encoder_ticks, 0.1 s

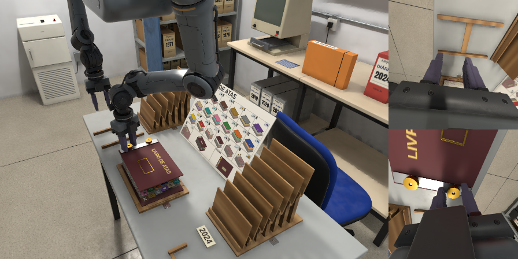R joints 21 -8 -120 80 -59 -64 -116, -32 78 111, 0 0 -100, -91 -41 0, 33. L joints -49 73 -54 116 14 -28 -19, -60 333 163, 0 -15 -99, 100 0 0, 41. Torso joints 719. Base. Camera -231 -797 773, 40 72 -57, 88 -48 0
2289,1954,686,2953,1379,1321,729,33,1490,2883,1435,3372,2207,1725,1834,41,719,0,0,2048

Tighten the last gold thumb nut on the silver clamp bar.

2289,1954,688,2952,1375,1323,728,0,1489,2883,1435,3373,2207,1725,1834,41,719,0,0,2048
